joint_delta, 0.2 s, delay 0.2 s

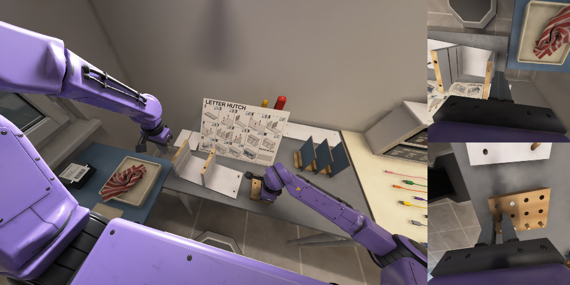R joints 41 47 113 123 18 116 -60, 373 -140 50, 0 0 -100, 100 -2 0, 18. L joints 165 6 -7 127 5 -43 0, 399 296 219, 0 0 -100, 12 99 0, 0. Torso joints 790. Base. Head 14 52. Camera 123 18 699, 60 15 -79, 24 -97 0

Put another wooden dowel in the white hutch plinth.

R499500499498499496500500 B500500500
